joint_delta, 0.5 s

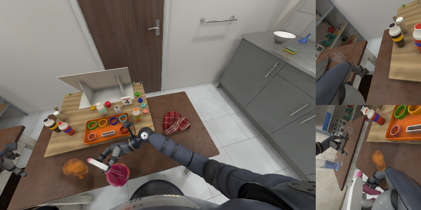R joints 19 4 -57 92 80 -60 48, 254 217 168, -82 58 -2, 50 69 -52, 44, tips 16 19 124, 23 76 126, 6 79 126, -10 43 56, -22 42 51. L joints -35 34 47 119 30 -75 33, 297 585 150, 0 0 -100, -66 -75 0, 96, tips 15 12 123, 24 -104 125, 6 -106 125, -10 -40 66, -22 -39 59. Torso joints 745. Base. Camera 127 -7 701, 63 -6 -77, -9 -100 0

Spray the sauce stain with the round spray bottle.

R450447568364645545161485t505527493i498479495m500488497r500500500l501499501 L500500500501500500500500t500500500i500498499m500500500r500500500l500500500
